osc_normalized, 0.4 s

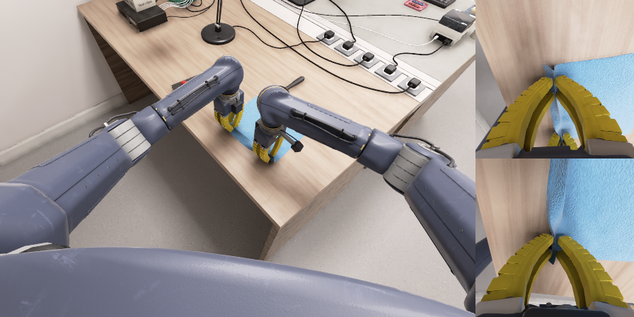R 551 -13 765, 0 -1 -100, 80 -59 0, 6. L 656 130 766, 0 0 -100, 81 -59 0, 1. Camera 88 11 1470, 52 8 -85, 16 -99 0

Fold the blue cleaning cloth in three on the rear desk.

[0.003, -0.002, 0.014, 0.000, 0.000, 0.000, 1.00, 0.002, -0.003, 0.011, 0.000, 0.000, 0.000, 0.97]
